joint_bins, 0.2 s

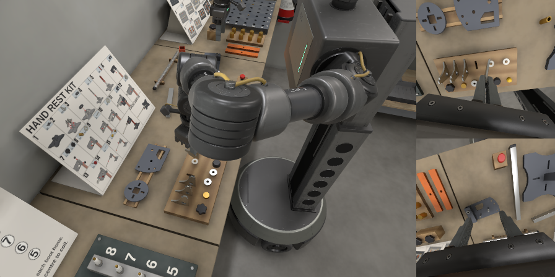R joints 124 48 -112 137 -76 18 -172, 389 -300 190, 0 0 -100, 19 98 0, 60. L joints 115 41 -118 127 -70 9 141, 429 278 128, 0 0 -100, -53 -85 0, 5. Torso joints 704. Base. Camera 351 769 771, 5 -64 -77, -100 -9 1

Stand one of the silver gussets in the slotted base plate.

125 129 131 128 126 127 128 140 128 117 128 131 133 128 112 1 129 128 128 128
